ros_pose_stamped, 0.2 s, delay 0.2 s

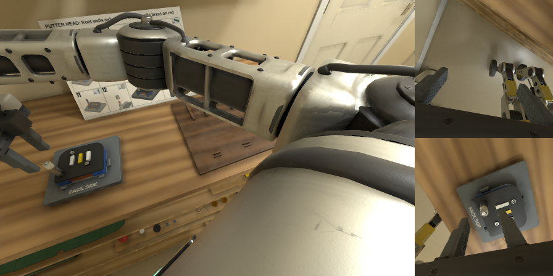R 489 76 126, 0 0 -100, 86 -52 0, 46. L 310 342 224, 0 0 -100, -7 -100 0, 110. Base. Head -44 51. Camera 95 -52 431, 46 -43 -78, -69 -72 0
right_pose: {position: {x: 0.4894, y: 0.0760, z: 0.1261}, orientation: {x: -0.871, y: -0.491, z: 0.000, w: 0.001}}
right_gripper: {position: 0.0465}
left_pose: {position: {x: 0.3104, y: 0.3418, z: 0.2240}, orientation: {x: -0.999, y: 0.034, z: 0.001, w: 0.001}}
left_gripper: {position: 0.1100}
base: {forward: 0.0000, left: 0.0000, turn_left: 0.000}
head: {pan: -0.762, tilt: 0.890}

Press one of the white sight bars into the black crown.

right_pose: {position: {x: 0.4527, y: 0.0510, z: 0.1699}, orientation: {x: -0.871, y: -0.491, z: 0.000, w: 0.001}}
right_gripper: {position: 0.0600}
left_pose: {position: {x: 0.3104, y: 0.3415, z: 0.2238}, orientation: {x: -0.999, y: 0.034, z: 0.001, w: 0.001}}
head: {pan: -0.759, tilt: 0.889}
